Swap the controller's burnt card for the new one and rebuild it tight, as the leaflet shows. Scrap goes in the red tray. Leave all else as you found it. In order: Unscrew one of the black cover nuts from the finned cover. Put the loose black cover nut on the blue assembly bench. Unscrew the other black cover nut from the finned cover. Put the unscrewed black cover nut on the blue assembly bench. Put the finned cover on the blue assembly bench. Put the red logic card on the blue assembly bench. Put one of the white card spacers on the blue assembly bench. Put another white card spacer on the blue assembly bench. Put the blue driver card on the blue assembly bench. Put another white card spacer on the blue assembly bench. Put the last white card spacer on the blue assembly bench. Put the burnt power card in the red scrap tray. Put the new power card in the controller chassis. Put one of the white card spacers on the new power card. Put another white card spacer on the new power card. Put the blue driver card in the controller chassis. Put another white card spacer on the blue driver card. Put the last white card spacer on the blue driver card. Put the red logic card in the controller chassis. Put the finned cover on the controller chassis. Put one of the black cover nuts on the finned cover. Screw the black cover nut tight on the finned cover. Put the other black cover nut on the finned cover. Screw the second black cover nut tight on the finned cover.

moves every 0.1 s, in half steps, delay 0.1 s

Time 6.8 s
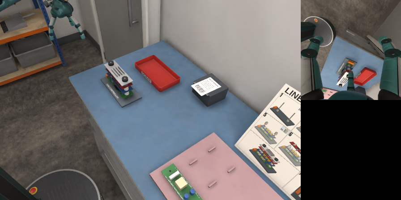C548 R402642492500600500584500555148t500416653i573542653m427542653e400565441

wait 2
R499502504502496499500
R497504512506490500500
R493508519511484499500
R492512525515478498500
R490512531519472497500
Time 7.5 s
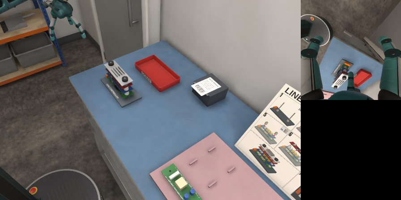C548 R401643495501600505579496562148t500416653i573542653m427542653e399568441

R487514536524466496500
R480514540526458496500
R475512541528452495500
R471512542529446493500e475536500
R463512542529440493500e473542493
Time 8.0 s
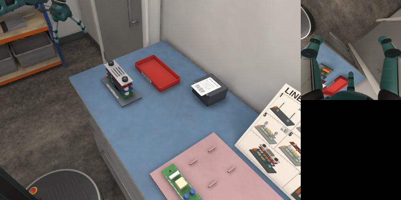C548 R397646506498596528550477583148t500416653i573542653m427542653e394572441

R457512539529436491500
R452510533527432490500
R449508524526428488500
R446508517524424486500
R445510507520422485500
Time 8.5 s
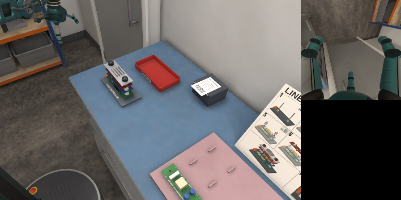C548 R384649515482587545490453588148t500416653i573542653m427542653e386584439

R447510497517420482500
R450512485514420479500
R454512478510422478500
R460510471506424477500
R468510465503426474500
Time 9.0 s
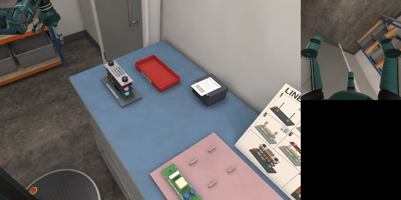C548 R370652512467587536428452549148t500416653i573542653m427542653e378597435

R476512463501430471500
R485510461499434473500
R492508459497438472500
R498504458495444472500
R504502462493450471500
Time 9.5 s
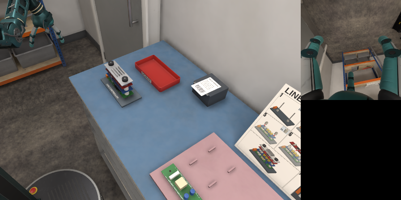C548 R366654501474595516403474495148t500416653i573542653m427542653e371607428

R505500464492456473500
R508498469494462476500
R509498471493468478500
R510498476492474482500
R509496482493480486500
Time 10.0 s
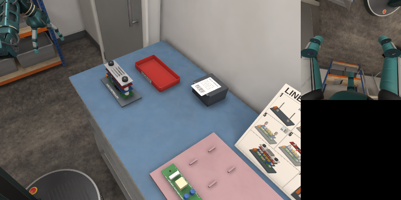C548 R368654492493600503408495461148t500416653i573542653m427542653e367614422

R505496487497486489500
R504498493498492493500
hold
hold
hold
B500500496
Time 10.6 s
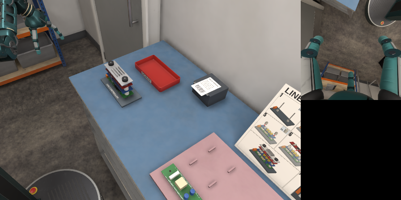C548 R369654490500600500412500453148t500416653i573542653m427542653e366616420

R500500498 B501500486
B502500472
B503500459
R504500501 B504500448
R504500501 B505500438
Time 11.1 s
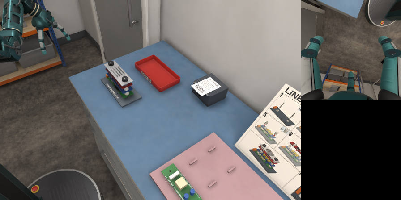C548 R380654489500600500409500459148t500416653i573542653m427542653e372616419

R504500499 B505500431
B505500426
B505500424
B506500425
B506500429
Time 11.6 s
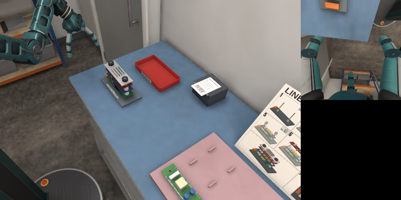C548 R418654480499600500401499484148t500416653i573542653m427542653e392616415

B505500435
B504500443
R498498500500500498500 B503500454
B502500466
B502500480
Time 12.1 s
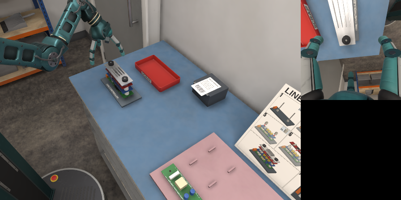C548 R449654465500600500400500507148t500416653i573542653m427542653e409616407

R497500503
hold
hold
hold
hold
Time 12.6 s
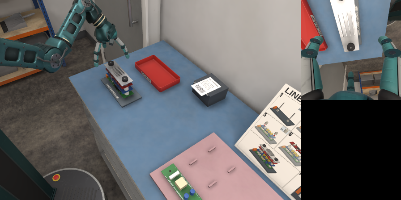C548 R454654462500600500401500510148t500416653i573542653m427542653e411616406

hold
hold
R503512497500492500500t500504500i497498500m503498500
R504522494500486500500t500509500i492495500m508495500
R504516494500490500500t500512500i490494500m510494500
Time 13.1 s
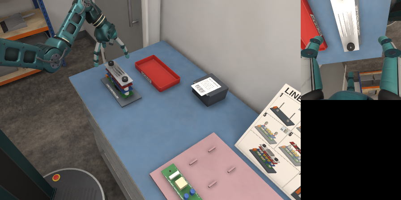C548 R454654462500600500400500508148t500417653i572542653m428542653e411616406

Rt500510500i491495500m509495500
Rt500507500i491495500m509495500
R500500500t500505500i491495500m509495500
Rt500505500i491495500m509495500
Rt500506500i491495500m509495500
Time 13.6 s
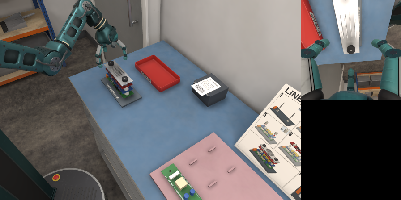C548 R454656461500600500400500504117t500432653i557533653m443533653e411618404

Rt500507500i490494500m510494500
Rt500508500i490494500m510494500
Rt500508500i490494500m510494500
R500508500t500508500i490494500m510494500
R498520501t500508500i490494500m510494500
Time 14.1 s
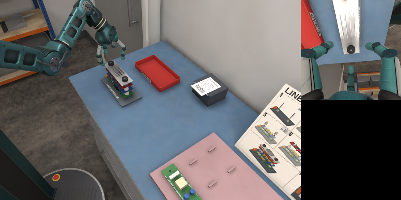C548 R454657461500600500400500504088t500443653i543525653m457525653e411618404

R498530501500498500500t500508500i489494500m511494500
R498534501t500511500i489494500m511494500
R494528496t500512500i495497500m505497500
R487514492t500512500i495497500m505497500
R481502494t500513500
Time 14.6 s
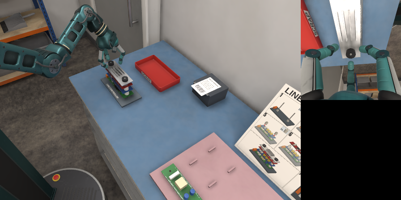C548 R453664461500600500400500503055t500457653i528516653m472516653e410619403

R480498503t500505498i492495497m508495497
R481498513t500517494i477487489m523487489
R488500519t500508498i493496498m507496498
R489500521501500502500t500520494i487492494m513492494
R482500521t500504501i513507506m487507506
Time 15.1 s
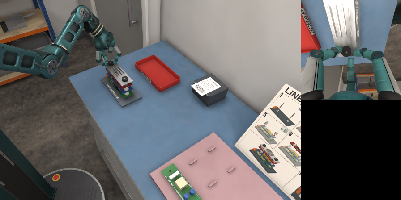C548 R450664462501600500400501503024t500467652i512507647m488507647e408620403

R477500519t500504501
R473500514t500503500
R472500506t500505499
R474500499t500506498
R482500492t500501500
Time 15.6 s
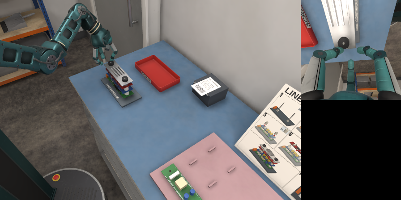C548 R445664467500600500400500503040t500471653i524514653m476514653e406618406

R492500484t500499500
R499500479
R503500478t500498500
R506502475
R509502473t500495502
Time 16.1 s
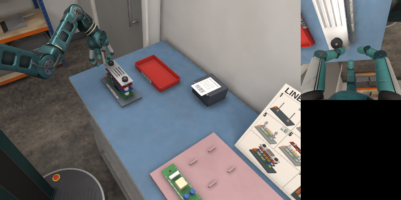C548 R442663464500600501400500502038t500475651i524514653m476514653e404621403

R516502473t500493502
R519504476t500491503
R523504481t500489503
R525504487t500488504
R528502496t500488503
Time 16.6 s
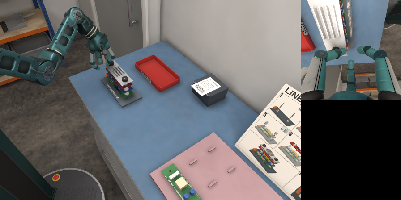C548 R445663457500600500400500503037t500476651i525514653m476514653e405624399

R529502504t500491502
R520500510t500500499
R507500514t500503500
R499500520t500504500
R493500522t500504500
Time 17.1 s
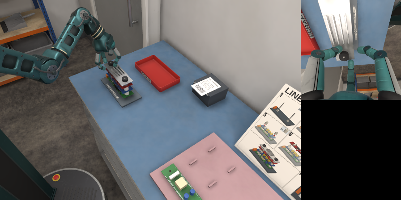C548 R450664458500600500400500503043t500467653i525514653m476514653e408622400

R490500520t500504499
R487500524t500505498
R484500525t500507498
R479500525t500509497
R477500519t500511497
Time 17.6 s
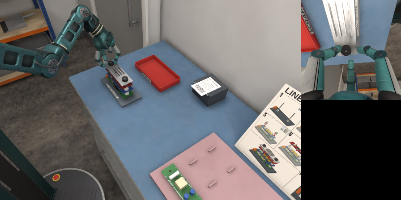C548 R449664463500600500400500504045t500464654i525514653m476514653e408619404

R474500511t500512497
R475500502t500511497
R477500495
R486500490t500499501
R496500484t500495502
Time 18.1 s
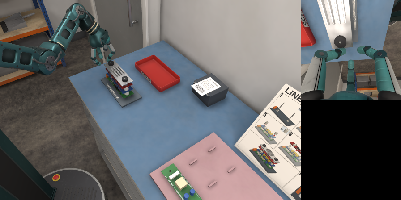C548 R443664466500600500400500503036t500477651i525514653m475514653e405618405

R504500482t500494502
R510500480
R512502474t500494501
R511502473t500492502
R516504473t500490503
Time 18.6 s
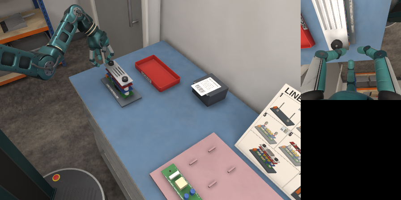C548 R443663462500600501400500502036t500478650i525514653m475514653e405622402

R521504475t500488504
R526504482t500486504
R528504490t500485505
R527504499t500485504
R525502504
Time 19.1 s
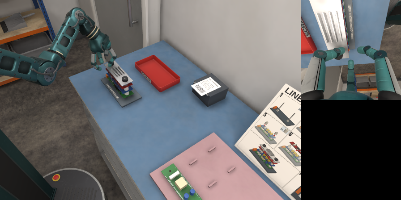C548 R447663456500600500400500503041t500470653i525514653m475514653e406624398

R514500510t500501500
R501500515t500504499
R492500520t500505499
R490500520t500505499
R489500523t500505499
